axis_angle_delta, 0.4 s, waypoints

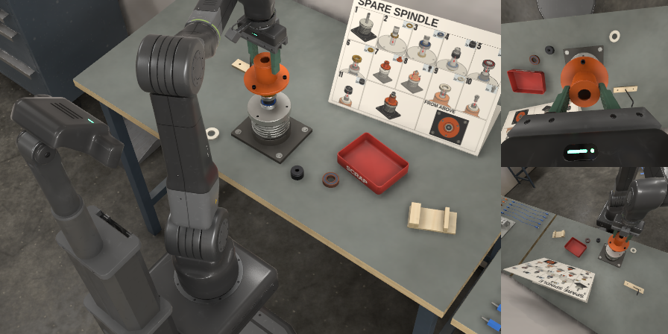R 464 128 257, 0 0 -100, 0 100 0, 54. Base. Camera -405 -671 1349, 43 45 -78, 64 -77 -9

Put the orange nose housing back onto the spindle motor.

position: 0.1 0.0 -3.9; gripper: 4.4
base: 0.0 0.0 0.0
